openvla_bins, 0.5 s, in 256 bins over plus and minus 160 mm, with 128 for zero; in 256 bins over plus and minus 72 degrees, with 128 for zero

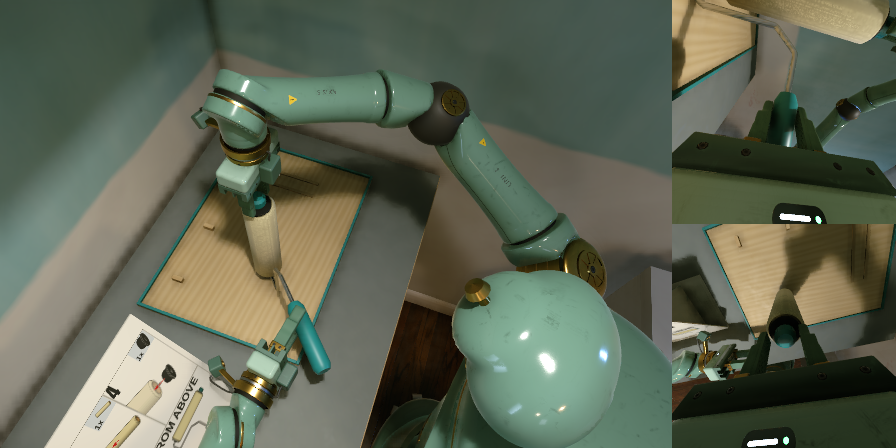R -133 -43 756, -5 53 85, 36 -78 51, 41. L -66 164 794, 46 -74 49, 5 -53 -84, 31. Base. Camera 911, 5 -53 -84

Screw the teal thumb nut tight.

128 128 128 128 128 128 62 128 128 128 128 128 128 49 128 128 128
